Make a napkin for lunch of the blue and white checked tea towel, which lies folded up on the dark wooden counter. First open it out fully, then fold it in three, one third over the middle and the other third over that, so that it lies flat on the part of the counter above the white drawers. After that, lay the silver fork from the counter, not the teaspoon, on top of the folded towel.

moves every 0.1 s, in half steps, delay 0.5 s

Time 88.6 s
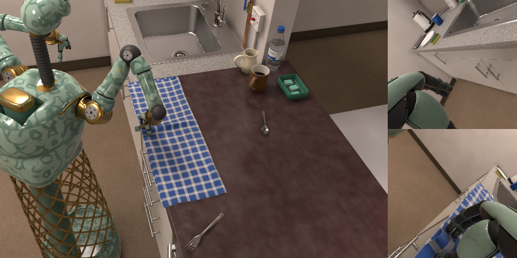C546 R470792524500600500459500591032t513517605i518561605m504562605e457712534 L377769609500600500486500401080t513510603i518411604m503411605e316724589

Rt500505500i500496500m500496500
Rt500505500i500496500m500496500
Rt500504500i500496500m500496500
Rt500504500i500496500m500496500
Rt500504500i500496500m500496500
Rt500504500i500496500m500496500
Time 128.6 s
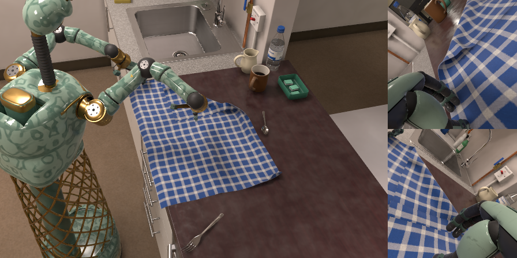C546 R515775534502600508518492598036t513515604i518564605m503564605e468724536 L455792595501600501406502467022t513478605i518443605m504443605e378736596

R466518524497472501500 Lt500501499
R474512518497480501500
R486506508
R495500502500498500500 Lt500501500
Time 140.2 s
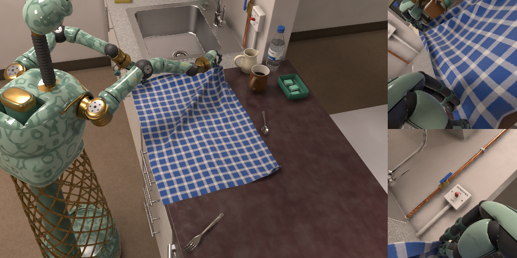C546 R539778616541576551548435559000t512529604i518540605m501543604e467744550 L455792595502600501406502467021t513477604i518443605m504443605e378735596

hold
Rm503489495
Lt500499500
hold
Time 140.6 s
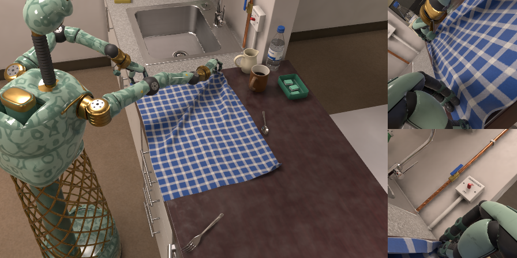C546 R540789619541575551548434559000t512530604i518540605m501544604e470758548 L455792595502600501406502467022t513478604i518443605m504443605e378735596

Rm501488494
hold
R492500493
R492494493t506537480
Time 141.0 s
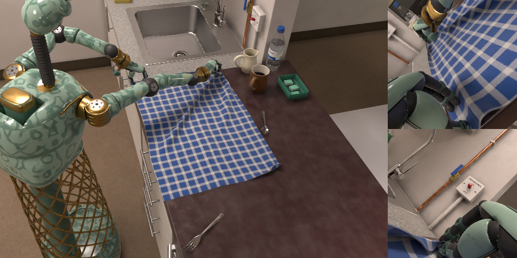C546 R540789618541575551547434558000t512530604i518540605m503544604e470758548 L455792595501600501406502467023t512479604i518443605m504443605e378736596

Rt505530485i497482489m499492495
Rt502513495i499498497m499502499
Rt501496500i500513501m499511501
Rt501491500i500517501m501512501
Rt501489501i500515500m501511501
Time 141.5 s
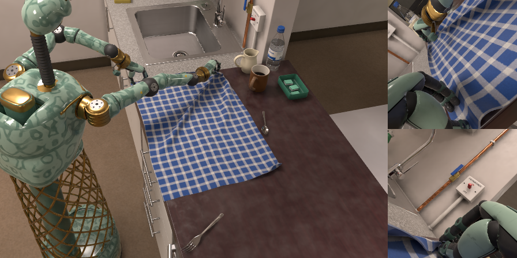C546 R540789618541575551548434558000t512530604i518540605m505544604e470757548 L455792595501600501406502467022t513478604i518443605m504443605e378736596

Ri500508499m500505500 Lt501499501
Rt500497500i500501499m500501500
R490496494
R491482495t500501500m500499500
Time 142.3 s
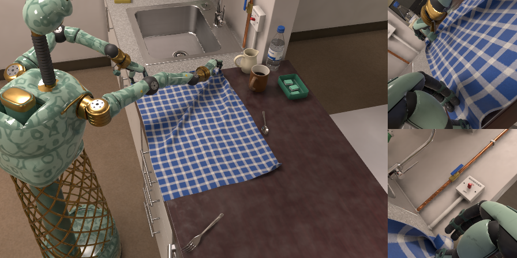C546 R540788618541576551548435559024t513521604i518558605m503558605e470757548 L455792595501600501406502467022t513478605i518443605m504443605e378735596

R473460471493498505500
R462458453488496509500e469420503
R453456441484494512500
R454460440484494512500
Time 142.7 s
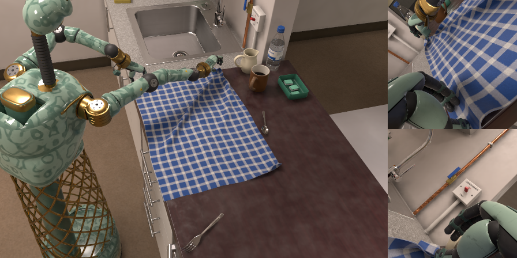C546 R540781619541576551548435559022t513522604i518557605m504557605e469751549 L455792595501600501406502467021t513477605i518443605m504443605e378735596

R460468448485496510500
R475482467489498508500 Lt500501500
R487494486495498504500
hold
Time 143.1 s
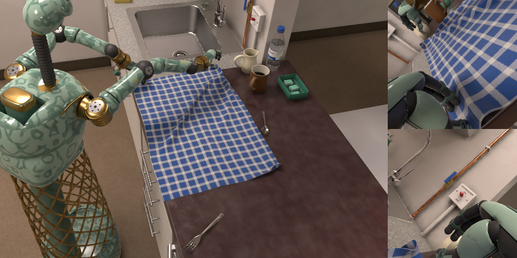C546 R535772612537581547550441564022t513522604i518557605m504557605e462732549 L455792595501600501406501467022t513478604i518443605m504443605e378736596

hold
R501504473497506501500t500496500i500503500m500503500
R509508443495512504500t500488500i500511500m500512500
R514510421493516508500t500486500i500513500m500514500
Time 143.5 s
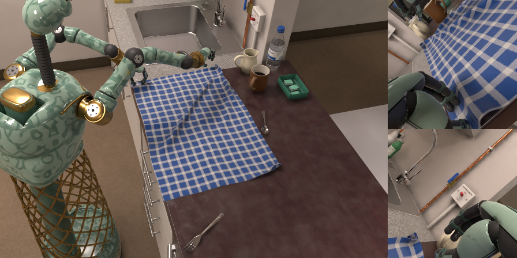C546 R528766603530586540551450570022t513522604i518557605m504557605e458723545 L455792595501600501406502467022t513478604i518443605m504443605e378736596

R519514405491520509500
R522516400489522508500
R522516400489522508500t500498500 Lt500499501
R522516400490522510500
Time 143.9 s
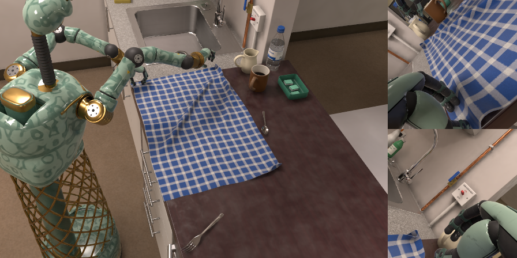C546 R529767599530587538554452569025t513520604i518559605m504558605e458721544 L455792595501600500406502467022t513478604i518443605m504443605e378736596

R521516402491522511500
R522516400491524511500
R523516401492524509500
R523516401492522509500
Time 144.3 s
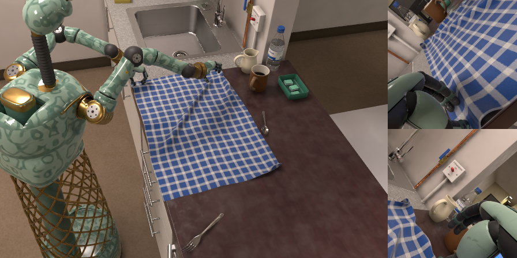C546 R534770578529591528566459563050t513508604i518570605m503571605e459717538 L455792595501600501406502467022t513478604i518443605m504443605e378736596

R523514401491522511500
R522512400491522511500 Lt500500499
R522508400491522511500
R523504401494522510500 Lt500501499
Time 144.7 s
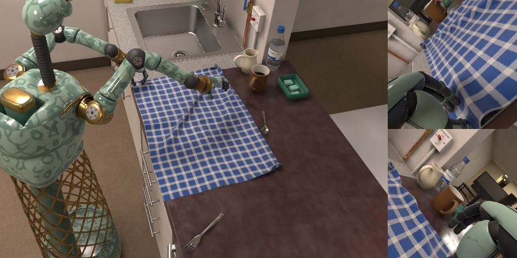C546 R540774556525595518580469552050t513508604i518570605m503571605e463715531 L455792595501600501406502467021t513478605i518443605m504443605e378736596

R523500401496522511500
R522498400496524511500
R522500400494524510500
R522510403496522511500
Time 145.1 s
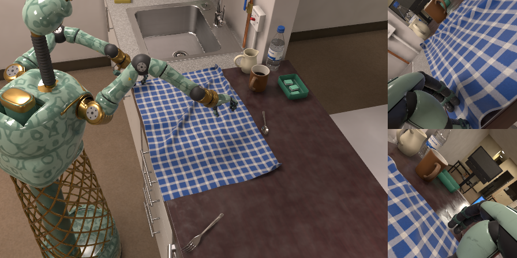C546 R545777533518598509589479540050t513508604i518570605m503571605e468718526 L455792595501600501406501467022t513478605i518443605m504443605e378736596

R521520409496520511500
R517530420497518510500
R512536438499514506500
R505536462499508502500 Lt500500501
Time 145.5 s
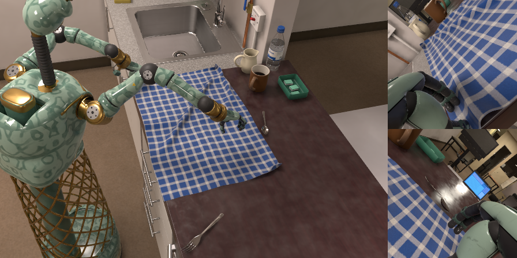C546 R551777511510599504597490524050t513508604i518570605m503571605e476724519 L455792595501600501406502467022t513478604i518443605m504443605e378736596

R500534484498504499500
R496534495 Lt500499501
R494530499500500500500
R493518501
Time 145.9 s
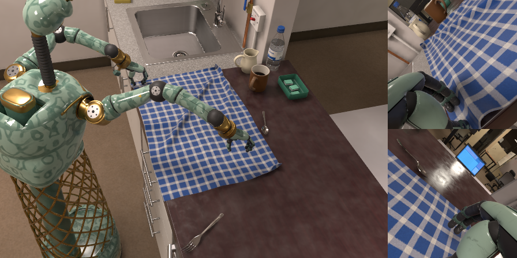C546 R556783492501600501600499510050t513508604i518570605m503571605e483735508 L455792595502600501406502467022t513478604i518443605m504443605e378736596

hold
hold
hold
Lt499501499
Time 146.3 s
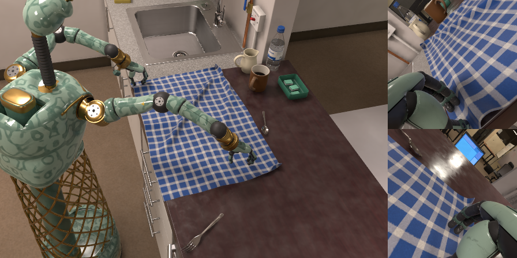C546 R557791488500600500600500507050t513508604i518570605m503571605e484739506 L455792595502600501406502467022t513478605i518443605m504443605e378736596

hold
R492498502
hold
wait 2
R494500499
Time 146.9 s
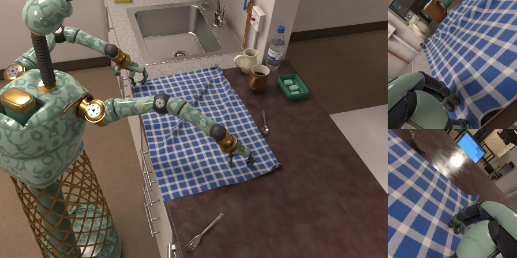C546 R557792488500600500600500507050t513508604i518570605m503571605e485740506 L455792595501600501406501467022t513478604i518443605m504443605e378736596

R494502499 L496502500
R493504501
hold
R495506497 L495504497t500500501
R497506494m500499500 L492504498m499500500
R499504490 L488504500
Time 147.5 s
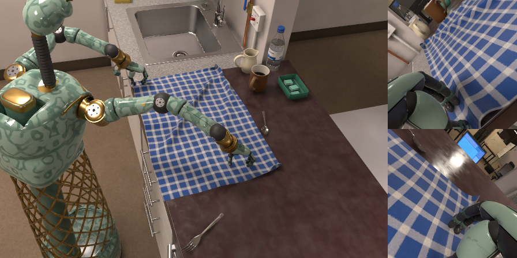C546 R557793488500600500600500507050t513508604i518570605m504571605e484739507 L455792595502600501406502467022t512478604i518443605m504443605e378736596

R502504485m500499501 L487504502t500503500
R502506485 L486504501t500504501
R501506487 L486504501t499505501
R500504488m499501501 L488504500
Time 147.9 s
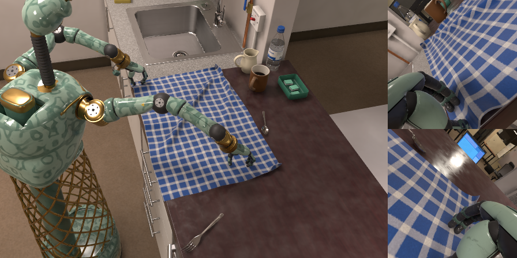C546 R557793488500600500600500507050t513508604i518570605m504571605e485740506 L454792595502600501406502467020t513476604i518443605m504443605e378736596

R499504490m499502501 L493504501t499505501
R498504492t498501500 L494504499
Lt499504500
Rm499503501 Lm501500500
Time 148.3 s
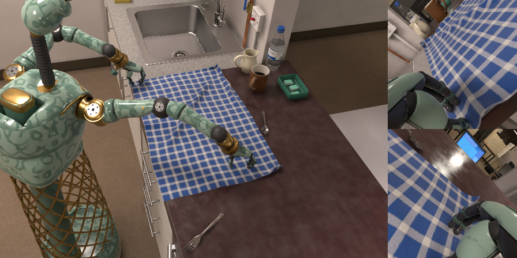C546 R558793486500600500600500507050t514507604i518570605m504569605e485743503 L452792596502600500406502467020t513476604i518443605m503443605e376735597

Lt500503500
Rt499501500
Rm500504501
R491490495t500505500i500494500m500495500 L498486499i500500501m500499501
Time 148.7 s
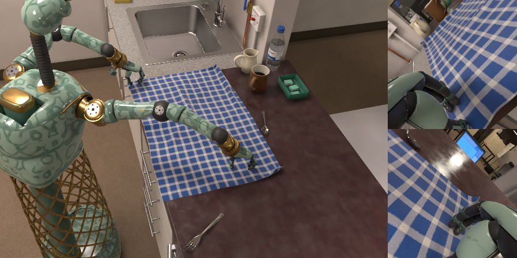C546 R558793484500600500600500507049t513508604i518570605m503569605e485744501 L451792596502600500406502467023t512479605i518443605m503444605e375735598

R483466490499498502500 L498460499t500501501
R472448489498492499500t501505500 L486438501500498500500t500498500
R458444485497484498500t501506499i500496500 L465432506500496500500
R451456486493478496500t502521496i499487498m501493498 L442442509500492500500
R449478485490472497500t500504500i500497500m500498500 L421458513500486500500t500498500
R451492484489468496500t499496501i500503501m500501500 L410470518499482502500
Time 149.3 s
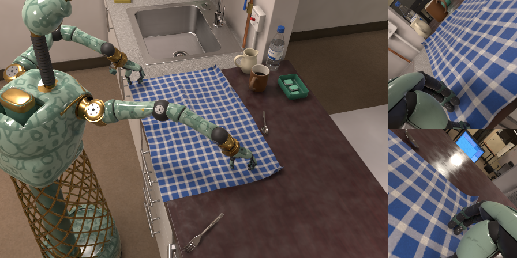C546 R558790483500600500600500508043t512511604i518566605m503567606e485741502 L452788596501600501406501467025t512481605i518443606m504443606e374733597

R454498484489466496500 L407476519498482503500t500499500
R455498482489466496500 L407480519499482502500
R455498482489466496500i500501500 L407482519501480503500
R454496484489466496500 L404488520500478504500
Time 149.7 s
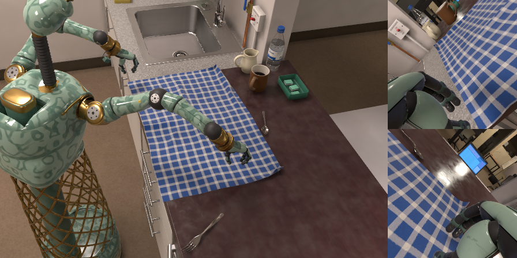C546 R549781480503600496597498524022t514524603i517557604m504561604e480730503 L441776598502600501408502461023t513479605i518443606m504443606e363726598

R452496483490466497500e493490496 L401494520499476502500
R452496483490466497500e500498500 L402498523499476502500
R455500482489466496500e501502498 L402500523499476502500
R457504478491466495500e502506492 L404502524499476502500
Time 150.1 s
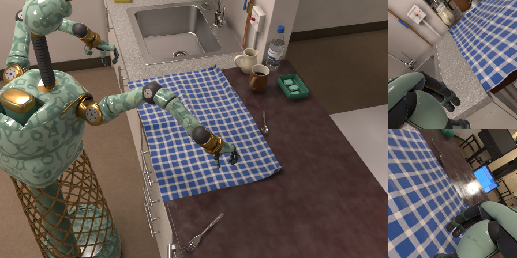C546 R540780476509599489587498548037t512515605i518564606m503564605e476723501 L420771602501600501415501448022t513478605i518443606m504443606e344722598

R456506476496466495500e506512481 L405502522501476503500
R458510472500466496500e507518474 L416502519501478503500
R459512470500466496500e508524470 L432500515501482503500
R458514472500466496500e508526470 L455502511499488502500
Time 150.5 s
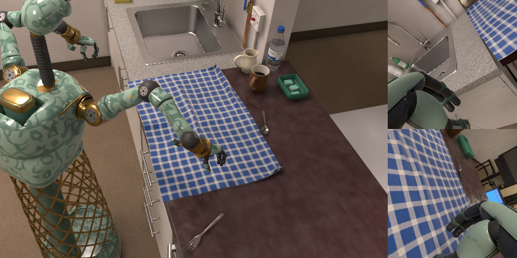C546 R530779472516597484572499570037t512515605i518564605m503564605e475721500 L399769607501600500425501434022t513478605i518443606m504443606e324726595

R458514472500464496500e509532471 L480502507
R458512472500464496500e509534468 L494502503501498503500
R458512472500466496500e503532465
R458512472500466496500 L498500499
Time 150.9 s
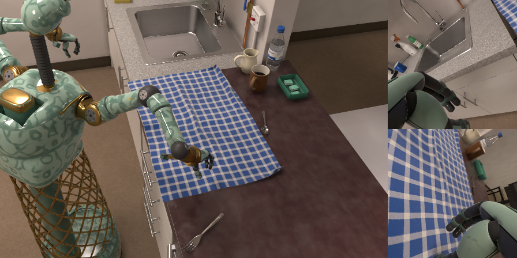C546 R521781467524596488551498586037t512514605i518564605m503564605e476725494 L381770612501600501436501423022t513478605i518443606m504443606e310735590

R458512472500468496500
R463512477500472496500
R472510484499478497500
R483506493499486497500
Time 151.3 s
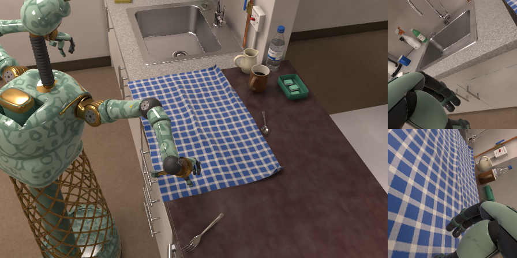C546 R512784461531595496525496597037t512514605i518564605m503564605e477732487 L379770613500600500438500421022t513478605i518443606m504443606e309736590

R492502498498494499500
hold
hold
hold
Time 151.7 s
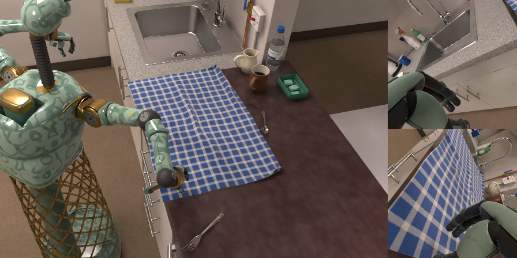C546 R505786456534594504503495600037t512514605i518564605m503564605e477737481 L379770612500600500438500421022t513478605i518443606m504443606e309736590

hold
R496514503503500499500
R496526507e510518503
R497528505e511522504
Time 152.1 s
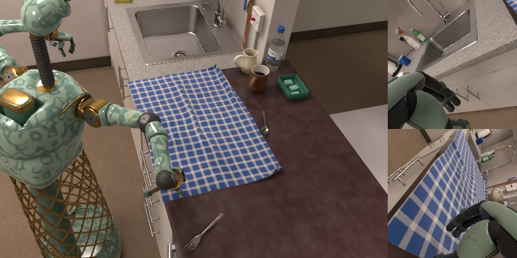C546 R504787456534594504500496600037t512514605i518564605m503564605e477738480 L379770613500600500438500421022t513478605i518443606m504443606e309736590

R497524501
R496514500
Rt501500500
R498504499502500501500
Rt503500500
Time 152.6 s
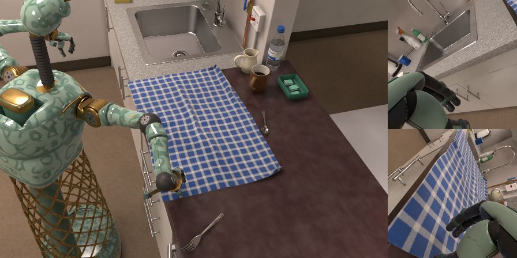C546 R504790457534594505500495600037t512514605i518564605m503564605e478741481 L379770613500600500438500421022t513478605i518443606m504443606e309736590

hold
Rt503505500i500496500m500496500
Rt502505500i500495500m500495500
hold
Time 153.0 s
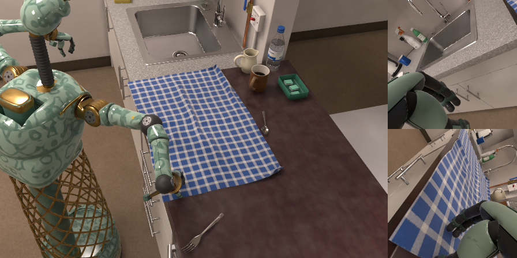C546 R504792457535594505500495600037t511514604i517564605m503564605e478741481 L379770613500600500438500421022t513478605i518443606m504443606e309736590

Rt502505500i500494500m500495500
Rt502505500i500494500m500495500
Ri500494500
Rt501505500i500493499m500495500
Rt501505500i501492499m500495500
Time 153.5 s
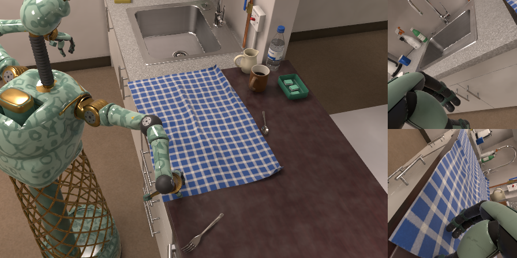C546 R504792457534594505500494600032t511516604i517562606m503561605e478741481 L379770613500600500438500421022t513478605i518443606m504443606e309736590

Rt501505500i501492499m500495500
Rt501505500m500495500 L499500497
Rt501505500i500493500m500495500
Rt501505500i500493500m500495500
